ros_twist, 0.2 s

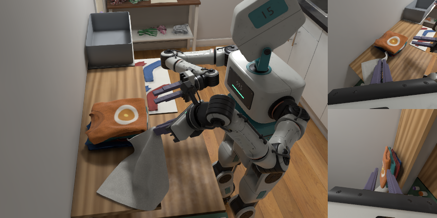R 499 -49 1228, 99 9 -9, -9 3 -100, 31. L 584 254 1354, 40 -59 -70, -82 -57 1, 4. Base. Camera 777 872 2006, -24 -71 -66, -95 32 0

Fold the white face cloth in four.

right_twist: {linear: {x: 0.000, y: 0.000, z: 0.000}, angular: {x: 0.00, y: 0.00, z: 0.00}}
right_gripper: {position: 0.031}
left_twist: {linear: {x: -0.107, y: -0.011, z: 0.107}, angular: {x: -0.04, y: -0.07, z: -0.26}}
left_gripper: {position: 0.001}
cmd_vel: {linear: {x: 0.000, y: 0.000}, angular: {z: 0.00}}
